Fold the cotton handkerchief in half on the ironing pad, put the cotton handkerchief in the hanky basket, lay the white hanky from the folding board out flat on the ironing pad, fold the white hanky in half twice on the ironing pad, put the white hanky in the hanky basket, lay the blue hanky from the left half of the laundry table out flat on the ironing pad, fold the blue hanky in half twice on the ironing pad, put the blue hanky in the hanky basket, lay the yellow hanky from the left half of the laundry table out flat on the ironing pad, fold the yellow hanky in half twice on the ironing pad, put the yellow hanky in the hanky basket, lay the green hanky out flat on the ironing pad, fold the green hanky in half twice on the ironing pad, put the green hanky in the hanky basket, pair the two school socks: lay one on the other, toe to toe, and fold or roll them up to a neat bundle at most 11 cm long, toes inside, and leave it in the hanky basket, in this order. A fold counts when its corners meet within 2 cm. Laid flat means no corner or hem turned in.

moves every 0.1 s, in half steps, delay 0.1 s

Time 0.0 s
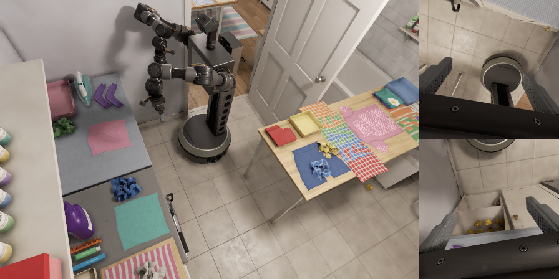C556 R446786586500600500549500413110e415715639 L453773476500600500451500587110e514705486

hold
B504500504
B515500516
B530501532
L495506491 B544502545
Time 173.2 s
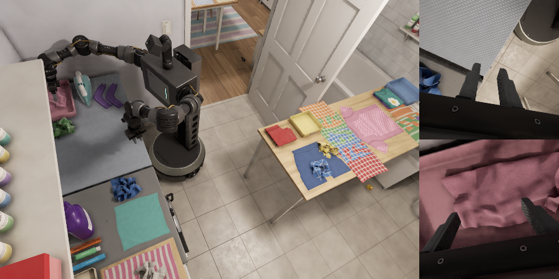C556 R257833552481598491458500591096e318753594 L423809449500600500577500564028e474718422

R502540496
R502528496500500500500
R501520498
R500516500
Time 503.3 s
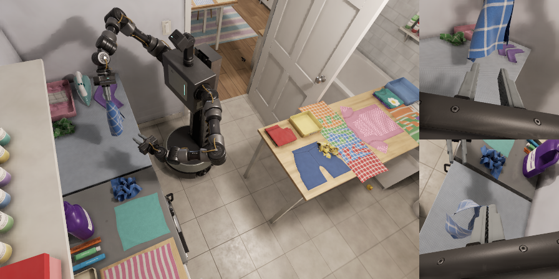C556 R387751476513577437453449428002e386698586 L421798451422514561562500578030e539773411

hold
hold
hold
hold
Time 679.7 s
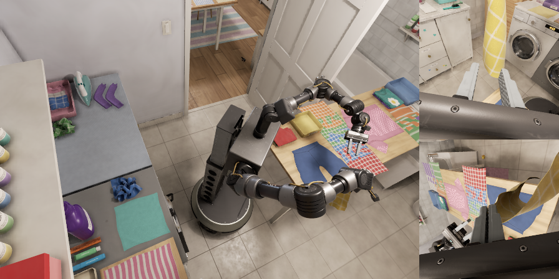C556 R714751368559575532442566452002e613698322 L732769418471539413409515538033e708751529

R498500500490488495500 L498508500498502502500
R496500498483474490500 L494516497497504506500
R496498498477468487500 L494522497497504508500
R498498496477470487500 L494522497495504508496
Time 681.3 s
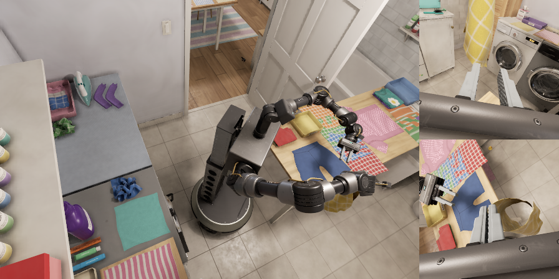C556 R713750365555576534518529406002e610694325 L728785415455524414411502546029e710764527

R498500498479468488500e503504494 L493518491495504506500
R498500498479468488500 L491518489497504506500
R500500498481470486500 L491516487498504504500
R500498500479470486500e498502498 L490516485496504504500
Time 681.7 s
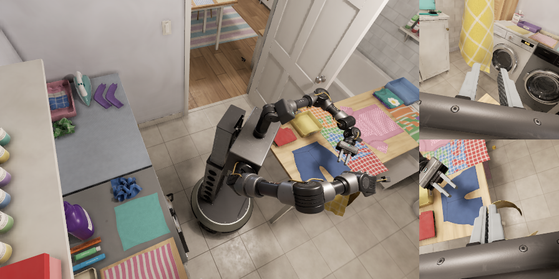C556 R713750365554577535541512410002e611695325 L726789413452520414413500549029e711767525

R498498500479468486500 L490514483
R498498500479468486500 L490514483496504502500
R500500498481468486500 L490512483496504502500
R498502500481470486500 L490514483496504504500e503508486
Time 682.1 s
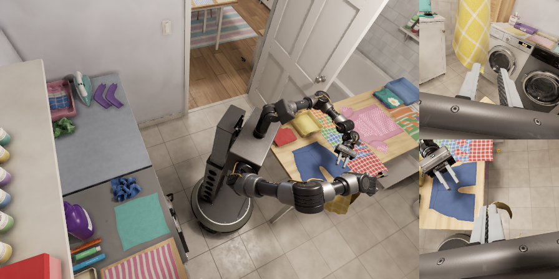C556 R713750365554576536561494421002e610695325 L724792410449516415414500551029e713770523

R500500500479470486500e503506492 L490514483
R498500500479470486500 L490512485498504502500
R498498498481468488500 L490512483496504502500
R498500498479468488500 L490514483496504502500
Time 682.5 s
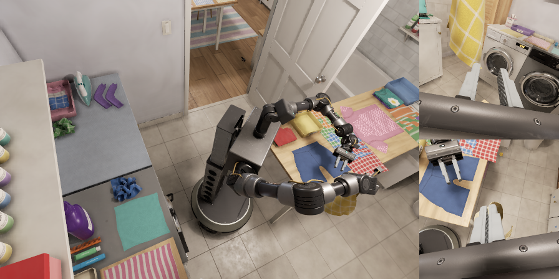C556 R713750365554576537575477438002e610695324 L722794407447513416416500554029e714772520

R500500500479468486500e502504496 L492514483496502502500
R500500502479468486500 L490514483496504504500
R500500500481470486500 L490514483
R498500498479470486500 L490514483498504502500
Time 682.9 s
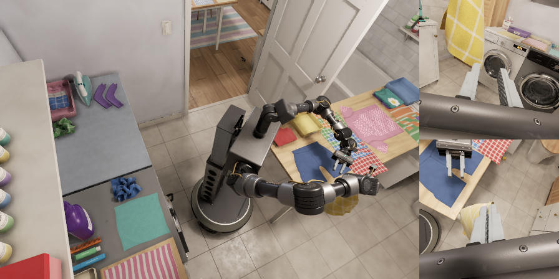C556 R713750365552576538584462461002e611696324 L720797403444510417417500556029e715775516

R498500500481472488500e502502498 L492512485496502502500
R498498500483474490500 L491510487496502502495
R500500498489480493500 L493508489498502502500
R500500500493486493500 L497504494500502502494
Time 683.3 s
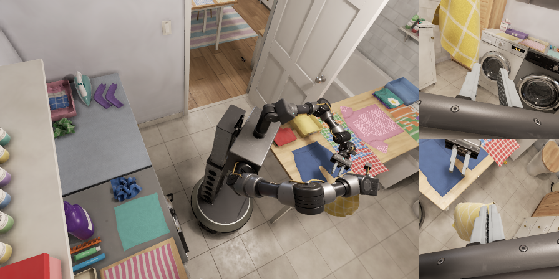C556 R713750364551577538586451483002e611695324 L718800400443507418418500557023e716778513

L498502496
R498498500498498498500
L498500500
hold
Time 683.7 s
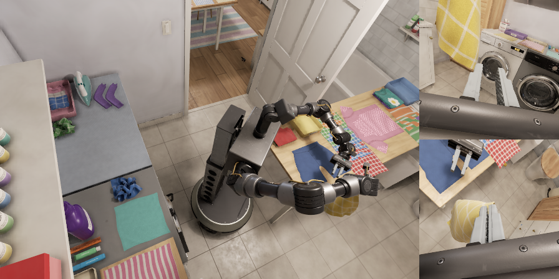C556 R713750365552577539585449488002e611695324 L718800399442507419418499558022e716779512

hold
hold
hold
R500500500
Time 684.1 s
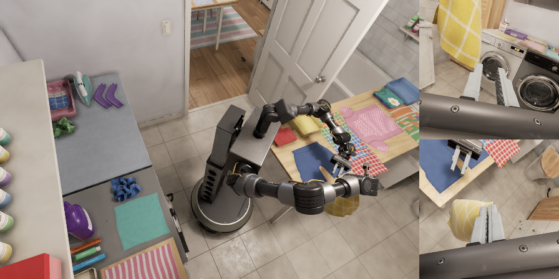C556 R713750364552577538585449488002e611695324 L718800399442507419418499558022e716779512

hold
hold
hold
hold
